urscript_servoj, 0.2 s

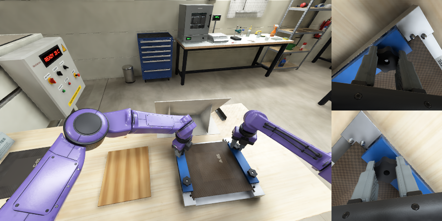R joints 56 74 117 100 -68 -103 -95, 483 -406 75, 0 0 -100, -47 -88 0, 31. L joints 104 -7 60 75 92 76 95, 467 -101 77, 0 0 -100, 69 -73 0, 31. Torso joints 807. Base. Camera 135 -5 670, 74 -4 -67, -6 -100 0
servoj([0.9726, 1.2849, 2.0450, 1.7412, -1.1822, -1.8035, -1.6609]) # right
rq_move(172) # right
servoj([1.8188, -0.1242, 1.0497, 1.3115, 1.6085, 1.3284, 1.6613]) # left
rq_move(171) # left
set_torso([0.807])
set_base([0.000, 0.000, 0.0000])

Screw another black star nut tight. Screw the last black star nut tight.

servoj([0.9797, 1.2909, 2.0342, 1.7429, -1.1819, -1.7966, -1.0723]) # right
rq_move(198) # right
servoj([1.8101, -0.1250, 1.0587, 1.3058, 1.6020, 1.3418, 1.0532]) # left
rq_move(198) # left
set_base([0.000, 0.000, 0.0001])
